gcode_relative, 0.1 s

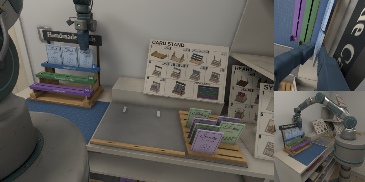R 705 -144 278, 0 0 -100, 93 -37 0, 13. Base. Camera -216 -193 478, 86 -25 -45, -24 -97 8

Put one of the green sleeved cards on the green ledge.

G91 G1 X0.7 Y0.2 Z11.3
